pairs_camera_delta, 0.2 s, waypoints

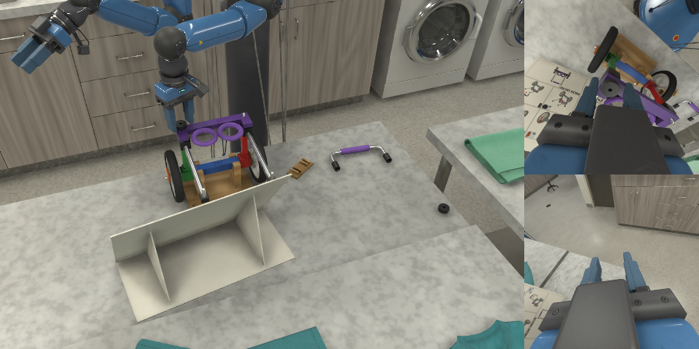R -581 -270 1240, -61 76 -20, -74 -46 49, 40. L -210 -136 1315, 0 73 68, 73 -46 50, 44. Base. Camera 1062, 0 -73 -68

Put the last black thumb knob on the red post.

R: position x=+0 y=+0 z=+0 | L: position x=+0 y=-12 z=-11 grip=+5 | base forward=+0 left=+0 turn_left=+0.0
